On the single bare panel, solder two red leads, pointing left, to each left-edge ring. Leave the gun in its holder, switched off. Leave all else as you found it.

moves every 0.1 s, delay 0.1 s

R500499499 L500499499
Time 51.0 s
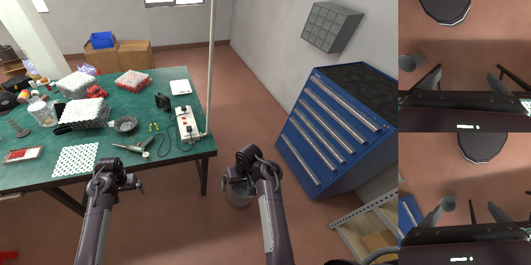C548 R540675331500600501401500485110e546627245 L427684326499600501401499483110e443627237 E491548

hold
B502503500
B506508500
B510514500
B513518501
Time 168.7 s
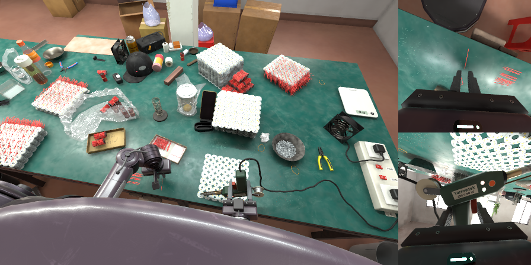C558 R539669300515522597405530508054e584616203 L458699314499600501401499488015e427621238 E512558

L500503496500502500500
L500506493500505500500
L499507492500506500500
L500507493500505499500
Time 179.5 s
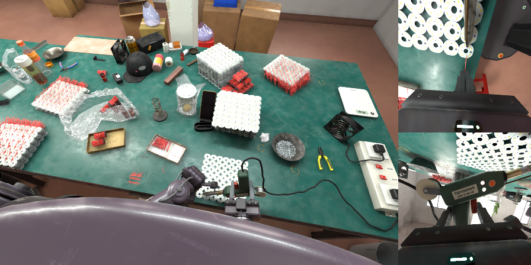C558 R541668300515522597405529508054e586615202 L488702296483599501490500400000e428622242 E512558

L504503499501500500507
hold
L500500499500500499500
hold
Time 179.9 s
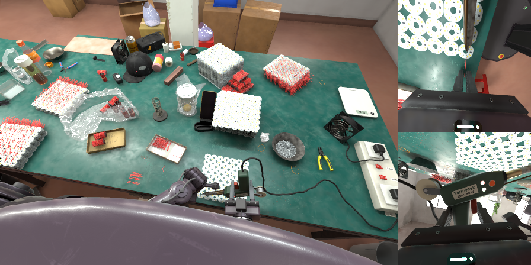C558 R541668300515522597405529508054e586615202 L489703296483598502490500400014e429622243 E512558

hold
hold
R499500500 L499495499
R498501501 L496490500
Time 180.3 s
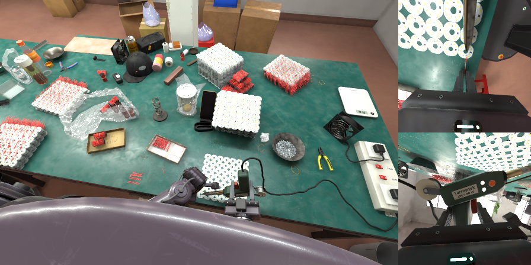C558 R541668300515522597405529508054e586615202 L489703296483599501490500400005e429622242 E512558

R498500502 L482488502
R498500502 L466490505
R497500502 L458494506500500499500
R497500501 L454497507500501497500
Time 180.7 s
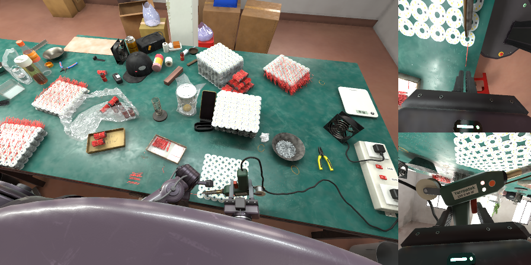C558 R540668301515522597405529508054e585616203 L481699297484599501490500400005e424621238 E512558

R499500500 L455500507500501497500e501492468
L455501507500501497500e508494473
L455502508499501497500
L454502508499501497500
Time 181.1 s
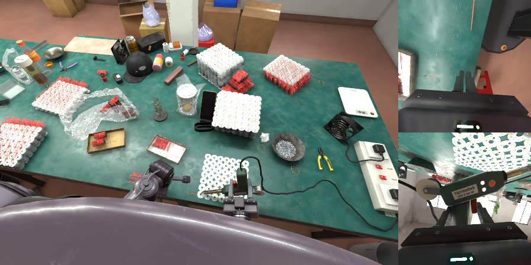C558 R540669302515522597405530508054e585616204 L462699301489599501489500401005e425617224 E512558

L453501508500501497500
L452501508500501497500
L452501508500501497500
L454500508500501498500
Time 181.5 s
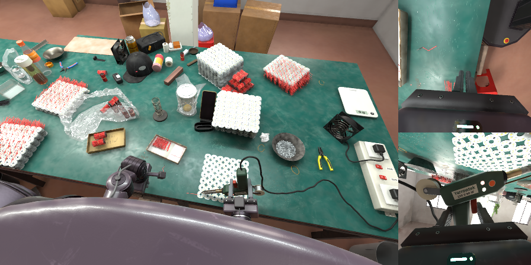C558 R540669302515522597405530508054e585616204 L441699305494600500487499401005e438618219 E512558

L454499507500501498500e514508520
L457499506500501497500e509508523
L469503503e503505518
L481506501
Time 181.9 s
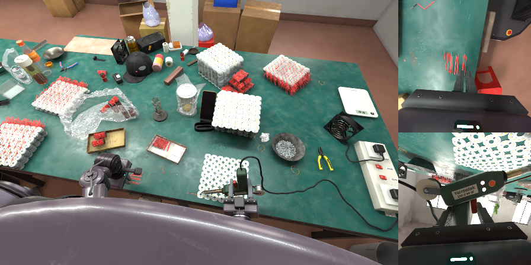C558 R540669302515522597405530508054e585616203 L421700308499600500485500401005e446622227 E512558

R500499499 L490506500
L496505499
L500504499
L501503499
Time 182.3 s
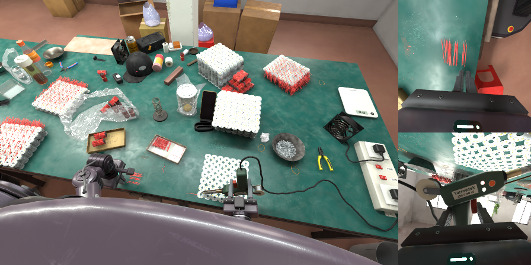C558 R540669302515522597405530508054e585616203 L415703309499600500485500401005e444622229 E512558

L500501500
hold
hold
hold
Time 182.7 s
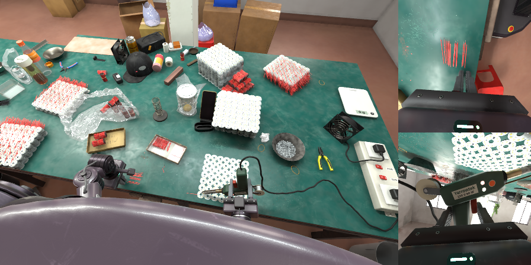C558 R540669302515522597405530508054e585616203 L415704309499600500485500401005e444622229 E512558

L501501499
L501502500
L501502499
L503501499
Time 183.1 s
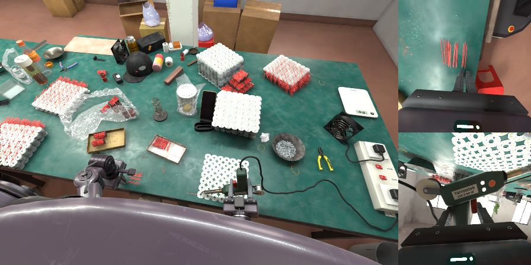C558 R540669302515522597405530508054e585616203 L415704309499600500485500401005e443622229 E512558

L504501499
L506500499
L509500498
L510500498
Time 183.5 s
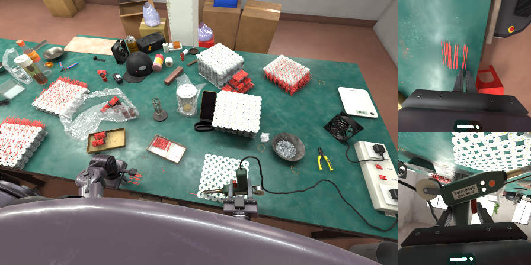C558 R540669302515522597405530508054e585616204 L417704309499600500485500401005e443622229 E512558

L510501498
L510501498
L506501498
L503502498
